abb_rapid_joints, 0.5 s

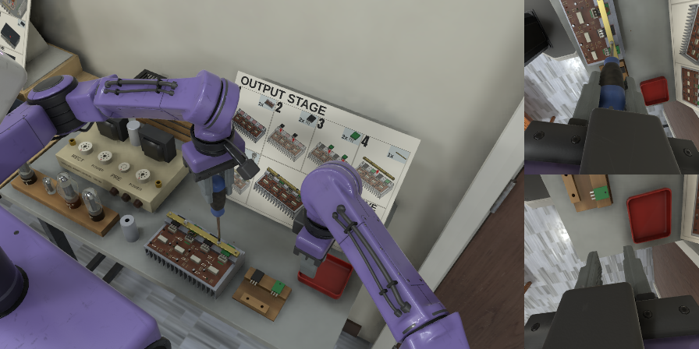R joints 99 63 85 121 -49 -111 2, 430 -221 971, 0 0 -100, 100 3 0, 30. L joints 83 15 113 101 -34 -145 -152, 415 -17 1043, 0 -1 -100, 91 -42 0, 29. Torso joints 733. Base. Camera 10 -355 1709, 55 33 -76, 56 -83 4
T_ROB_R: MoveAbsJ [99.3,62.5,85.2,120.6,-48.6,-110.5,2.1], vmax, fine, tool0;
T_ROB_R: g_MoveTo 29.7;
T_ROB_L: MoveAbsJ [83.4,14.5,113.1,100.9,-34.4,-145.2,-152.3], vmax, fine, tool0;
T_ROB_L: g_MoveTo 28.6;
Set_torso [733.1];
Set_base [0.0,0.0,0.0];

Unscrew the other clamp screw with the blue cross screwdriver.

T_ROB_R: MoveAbsJ [101.1,62.4,84.1,120.4,-47.5,-110.6,2.0], vmax, fine, tool0;
T_ROB_L: MoveAbsJ [94.4,17.8,102.0,101.3,-38.3,-127.1,-108.2], vmax, fine, tool0;
T_ROB_L: g_MoveTo 0.0;
Set_torso [727.9];
Set_base [0.1,0.0,0.0];
